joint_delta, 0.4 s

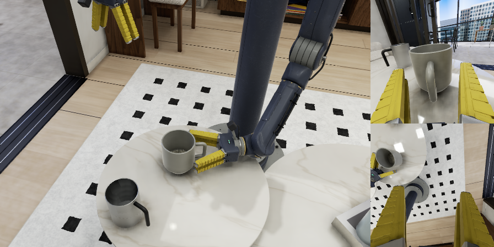R joints 71 35 -84 104 109 -108 91, 558 -161 904, 0 0 -100, 20 -98 0, 110. L joints 1 0 9 50 141 -66 58, 516 142 588, 82 -58 0, -58 -82 0, 110. Camera 974 606 1325, -50 -53 -68, -74 68 1

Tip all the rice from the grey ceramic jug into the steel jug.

R500500500500500500500501 L527490499471491510488500
